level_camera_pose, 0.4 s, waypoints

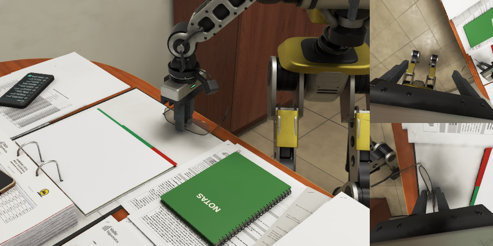R -2 567 821, 0 100 1, -58 0 -82, 23. L 372 282 762, 0 100 0, -100 0 7, 110. Camera 1337, 0 57 82, 100 0 0
R500642455500600501442500418023 L593571440500600500400500507110

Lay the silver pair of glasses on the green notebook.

R500642455500600500442500418017
